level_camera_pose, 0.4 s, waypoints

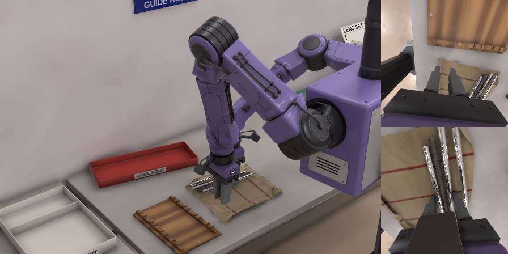R 109 999 1553, 1 100 -1, -51 1 86, 42. L 73 935 1353, 0 100 1, -55 0 84, 24. Base. Camera 1815, -1 46 89, 100 2 0
R527750638501600499449501586042 L518734588500600501445500584024 B500500500

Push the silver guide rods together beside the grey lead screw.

R524750636501600499450501586039
